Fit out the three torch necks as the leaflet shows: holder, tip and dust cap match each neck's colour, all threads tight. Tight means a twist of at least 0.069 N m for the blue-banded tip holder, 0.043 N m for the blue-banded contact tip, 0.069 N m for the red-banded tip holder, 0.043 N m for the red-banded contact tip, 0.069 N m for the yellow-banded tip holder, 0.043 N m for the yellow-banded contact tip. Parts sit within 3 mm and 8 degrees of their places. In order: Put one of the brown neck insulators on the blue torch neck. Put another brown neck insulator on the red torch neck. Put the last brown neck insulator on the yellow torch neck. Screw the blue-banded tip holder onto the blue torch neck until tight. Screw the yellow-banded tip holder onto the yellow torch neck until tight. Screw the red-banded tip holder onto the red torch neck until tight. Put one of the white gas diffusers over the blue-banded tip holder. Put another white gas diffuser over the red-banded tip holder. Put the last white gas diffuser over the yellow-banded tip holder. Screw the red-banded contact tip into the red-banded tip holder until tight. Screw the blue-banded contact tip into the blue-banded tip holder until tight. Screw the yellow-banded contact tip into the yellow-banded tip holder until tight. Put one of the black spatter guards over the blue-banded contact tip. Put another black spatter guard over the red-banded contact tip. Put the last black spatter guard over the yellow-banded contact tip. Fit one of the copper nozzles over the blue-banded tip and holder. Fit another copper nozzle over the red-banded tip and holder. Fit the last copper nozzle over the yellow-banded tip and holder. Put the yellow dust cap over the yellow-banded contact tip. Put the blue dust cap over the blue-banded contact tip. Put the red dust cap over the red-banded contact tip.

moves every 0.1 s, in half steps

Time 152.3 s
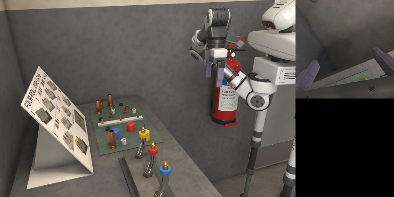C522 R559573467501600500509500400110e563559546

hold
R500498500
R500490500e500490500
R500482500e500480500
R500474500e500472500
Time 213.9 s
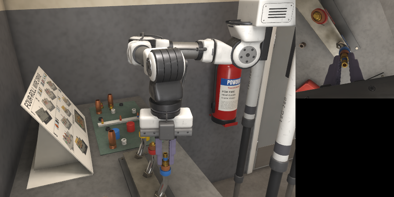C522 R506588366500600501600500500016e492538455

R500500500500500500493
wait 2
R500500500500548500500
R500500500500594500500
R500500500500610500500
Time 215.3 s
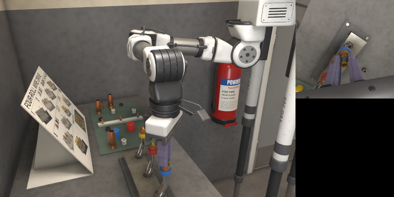C522 R505588366500600501448501414016e492533455

R501500497498612501500
R501500497498610501500
R501500497497610499500
R499500498497612499500
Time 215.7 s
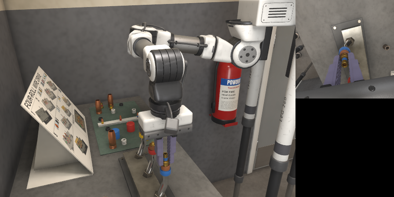C522 R506588366500600501404500470016e493530456

R499500498500612500500
R499500498500610500500
R499500498498610501500
R499500498498612501500
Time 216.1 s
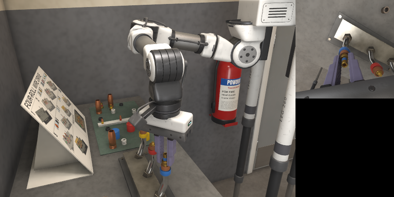C522 R506588366500600501414500551016e493526456

R499500498500612500500
R499500498500610500500
R499500498501610502500e504484498
R497500499501612502500
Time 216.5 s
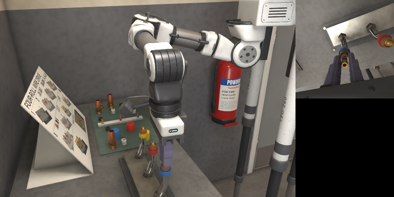C522 R506588366500600501490499599016e494522455

R497500499500612500500
R497500499500612500500
R497500499501610502500
R498500501501610502500
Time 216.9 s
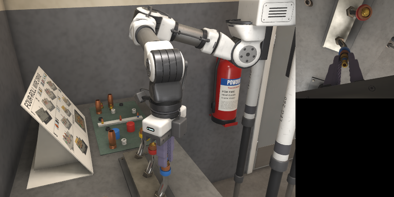C522 R506588366500600501559499581016e496517455

R498500501500604500510
R498500501500566500507
hold
hold
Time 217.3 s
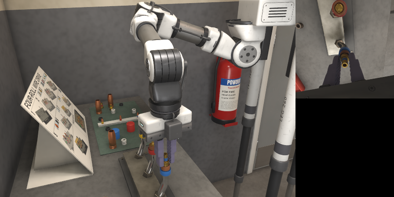C522 R505588366500600500590500543023e497513455

hold
hold
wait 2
R502500499500454500500
R502500499500408500500
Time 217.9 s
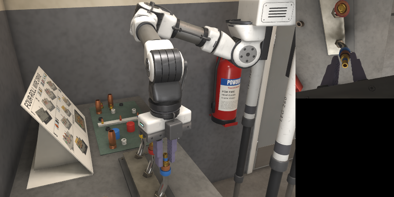C522 R506588366500600501584500555023e497514455

R500500500500392500500
R500500500500390500500
R500500500500388500500
R500502500500390500500
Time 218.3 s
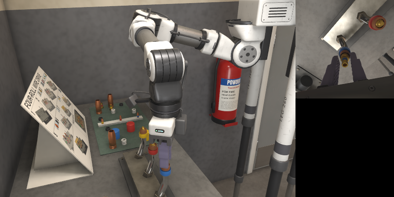C522 R506588366500600501517499599023e495519455

R499500498500390500500
R500500500500390500500e493528503
R500500500500388500500
R500502500500388500500
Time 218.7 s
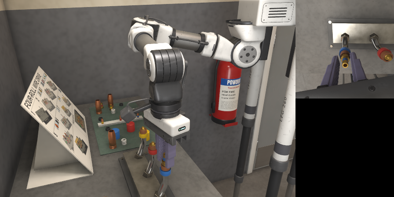C522 R506588366500600501438499579023e494525455

R500500500500390500500
R500500500500390500500
R500500500500390500500
R500500500500390500500
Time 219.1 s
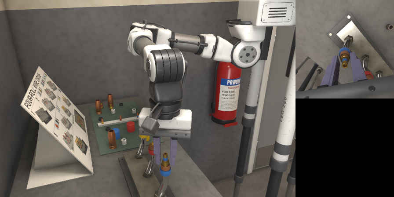C522 R506588366500600501402500518023e493528455

R500500500500388500500
R500500500500388500500e496522502
R500500500500390500500
R500502500500390500500
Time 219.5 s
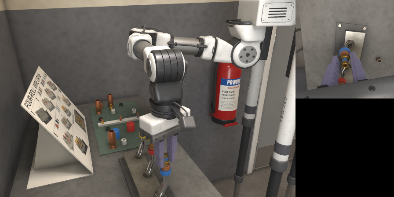C522 R506588366500600501427500431023e492533455

R500500500500390500500
R500500500500390500500
R500500500500388500500
R500500500500388500500
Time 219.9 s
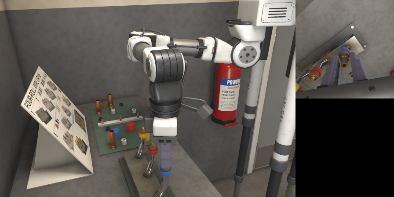C522 R506588366500600500502500400023e492535456

R500500500500390500500
R500500500501390502500e499516494
R500500500501390502500
R502502499502388499500
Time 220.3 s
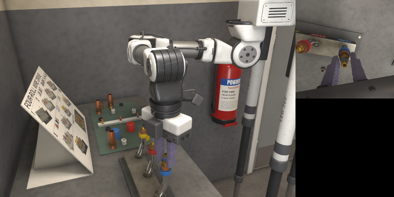C522 R506588366500600500575500434023e492538455

R500502500500388500500
R500500500500396500500
R500500500500436500500
R500500500500478500500
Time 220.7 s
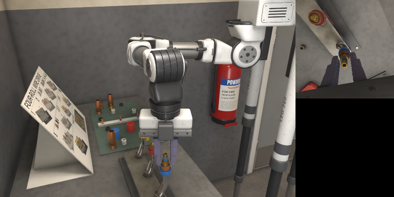C522 R506589366500600500600500497023e492539455

hold
R500500500500500500492
hold
hold
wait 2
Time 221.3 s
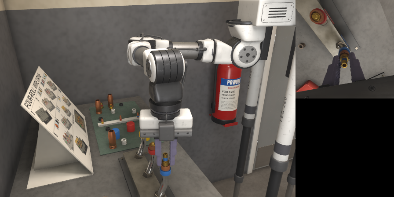C522 R506589366500600500600500498016e492539455

R500498500500500500493
hold
R500498500500500500493
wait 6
R501496502500546500500
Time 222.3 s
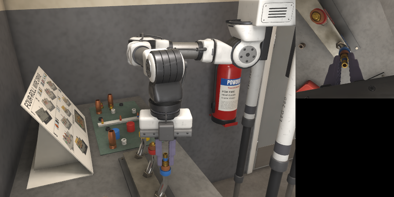C522 R506589366500600500600500499016e492539455

R501498502500592500500
R503498501500610500500
R503496501500612500500e501494497
R503496501500610500500
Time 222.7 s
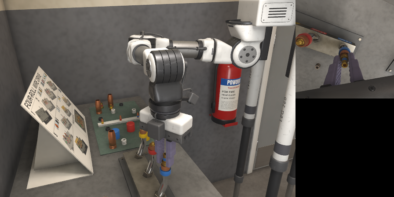C522 R506589366500600500579500438016e492537455

R503496501500610500500
R503496501500610500500
R503496501499610498500
R504496498499612498500
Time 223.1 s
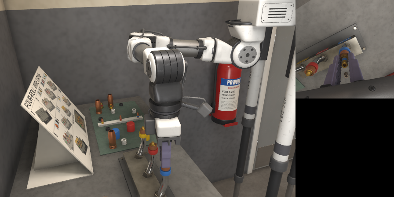C522 R505589366500600501498501400016e492535456

R504496498500612500500
R504496498500610500500
R504496498500610500500
R504496498497610499500
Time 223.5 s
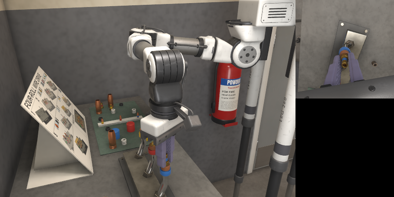C522 R505589366500600501424501435016e493532455

R504496498497610499500
R504496498500610500500
R501496497500612500500e502488499
R501496497498612501500
